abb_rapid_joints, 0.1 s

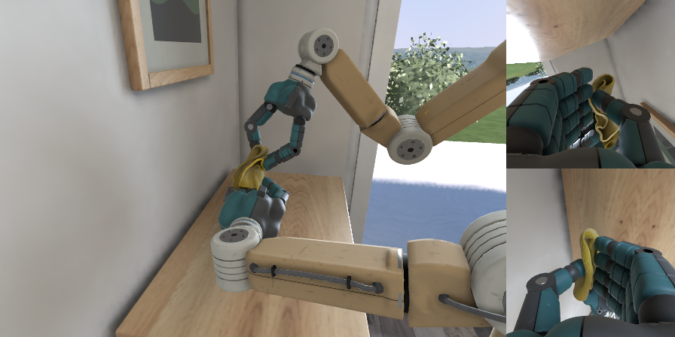R joints 36 15 103 27 -110 -162, 616 -191 1188, 39 21 -90, -92 0 -40, 8, tips 0 -17 178, 43 17 183, 14 17 183, -14 17 183, -43 17 183. L joints 43 -2 40 87 -72 153, 624 -132 1096, 8 -99 -15, 94 3 34, 0, tips 0 15 181, 43 -7 184, 14 -7 184, -14 -7 184, -43 -7 184. Torso joints 724. Camera 506 472 1423, 19 -91 -38, -98 -20 0
T_ROB_R: MoveAbsJ [36.1,15.4,103.4,27.4,-110.3,-161.7], vmax, fine, tool0;
T_ROB_R: g_MoveTo 8.5;
T_ROB_R: Set_thumb [0.0,-17.3,178.2];
T_ROB_R: Set_index [42.7,17.0,182.6];
T_ROB_R: Set_middle [14.2,17.0,182.7];
T_ROB_R: Set_ring [-14.2,17.0,182.6];
T_ROB_R: Set_little [-42.7,17.0,182.6];
T_ROB_L: MoveAbsJ [42.7,-1.8,40.5,86.9,-72.0,152.8], vmax, fine, tool0;
T_ROB_L: g_MoveTo 0.0;
T_ROB_L: Set_thumb [0.0,15.3,180.9];
T_ROB_L: Set_index [42.7,-6.9,184.0];
T_ROB_L: Set_middle [14.2,-6.9,184.0];
T_ROB_L: Set_ring [-14.2,-6.9,184.0];
T_ROB_L: Set_little [-42.7,-6.8,183.9];
Set_torso [723.8];

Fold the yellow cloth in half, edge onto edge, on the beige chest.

T_ROB_R: MoveAbsJ [36.0,15.6,103.6,27.6,-110.3,-161.7], vmax, fine, tool0;
T_ROB_R: g_MoveTo 23.0;
T_ROB_R: Set_thumb [0.0,-28.3,180.2];
T_ROB_R: Set_index [42.7,26.0,183.7];
T_ROB_R: Set_middle [14.2,26.0,183.7];
T_ROB_R: Set_ring [-14.2,26.0,183.7];
T_ROB_R: Set_little [-42.7,26.0,183.7];
T_ROB_L: Set_thumb [0.0,4.3,176.8];
T_ROB_L: Set_index [42.7,-1.9,182.3];
T_ROB_L: Set_middle [14.2,-2.1,181.9];
T_ROB_L: Set_ring [-14.2,-2.1,181.9];
T_ROB_L: Set_little [-42.7,-2.1,181.9];
